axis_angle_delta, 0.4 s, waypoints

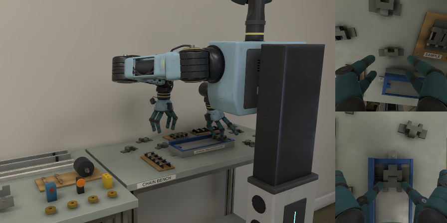R 367 -142 62, 2 -36 -93, -100 -2 -1, 112, tips 19 -92 115, 19 92 115, -19 29 133, -19 -24 134. L 478 97 92, 0 0 -100, 16 -99 0, 61, tips 19 39 131, 19 -39 131, -19 -39 131, -19 39 131. Base. Camera -739 828 483, 83 -51 -22, -52 -85 1

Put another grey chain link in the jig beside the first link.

right position: 0.0 0.0 -0.4; rotation: -0.54 0.10 -0.84 0.7; thumb: 0.0 0.0 -0.1; index: 0.0 0.0 0.0; middle: 0.0 -1.5 -0.3; ring: 0.0 1.4 -0.3
left position: 0.0 0.0 0.0; rotation: -0.05 -0.31 -0.95 0.6; gripper: 6.2; thumb: 0.0 0.0 0.0; index: 0.0 0.0 0.0; middle: 0.0 0.0 0.0; ring: 0.0 0.0 0.0
base: 0.0 0.0 0.0
